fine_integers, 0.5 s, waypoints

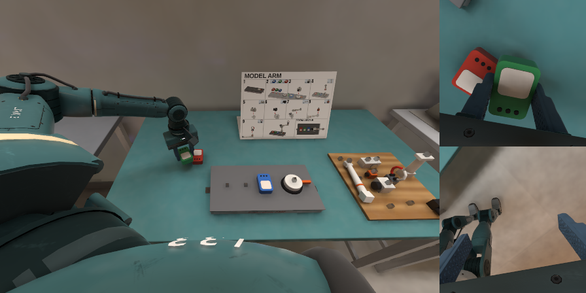R 296 -379 320, 0 0 -100, 0 -100 0, 110. L 417 387 54, 0 0 -100, -85 53 0, 46. Base. Head 31 45. Camera 99 41 552, 61 36 -71, 51 -86 0
29633,-37859,32004,31412,-2,1,11000,41733,38735,5393,-15149,27503,21,4563,0,0,0,5333,7869

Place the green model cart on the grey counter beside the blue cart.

29630,-37854,32001,31416,-1,1,11000,43169,19656,6548,-10710,29547,22,4369,-4,-8,0,5330,7869
